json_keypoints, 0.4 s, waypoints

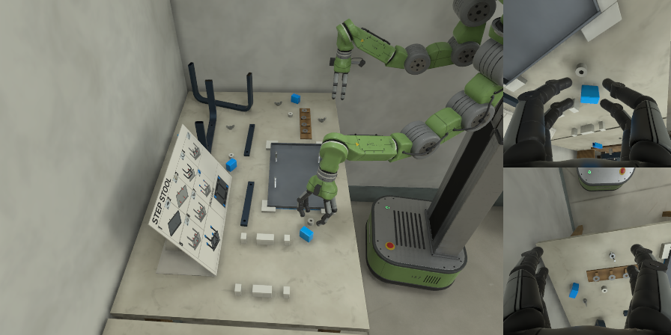R 510 -154 987, 0 0 -100, 0 100 0, 126, tips 18 -74 147, 18 74 147, -18 74 147, -18 -74 147. L 555 511 912, 14 30 -94, -90 44 1, 44, tips 18 30 146, 18 -30 146, -18 -30 146, -18 30 146. Base. Camera 569 1254 1874, 17 -68 -71, -98 -21 -4
{"right": {"points": [510.1, -154.2, 1106.9, 509.9, -227.4, 986.9, 509.9, -81.3, 986.8], "thumb": [18.4, -73.8, 146.7], "index": [18.4, 73.6, 146.7], "middle": [-18.4, 73.6, 146.7], "ring": [-18.4, -73.6, 146.7]}, "left": {"points": [538.0, 474.9, 1025.5, 526.3, 525.5, 912.6, 584.0, 497.3, 912.3], "thumb": [18.4, 29.9, 146.4], "index": [18.4, -30.3, 146.3], "middle": [-18.4, -29.9, 146.3], "ring": [-18.4, 29.8, 146.3]}, "base": [0.0, 0.0, 0.000]}

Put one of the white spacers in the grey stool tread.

{"right": {"points": [508.9, -155.3, 1106.9, 508.7, -228.3, 987.0, 508.7, -82.2, 986.9]}, "left": {"points": [548.0, 476.1, 1027.3, 539.0, 527.1, 914.4, 595.6, 496.8, 914.5], "thumb": [18.4, 29.8, 147.0], "index": [18.4, -30.2, 146.4], "middle": [-18.4, -30.2, 146.4], "ring": [-18.4, 29.8, 145.8]}}
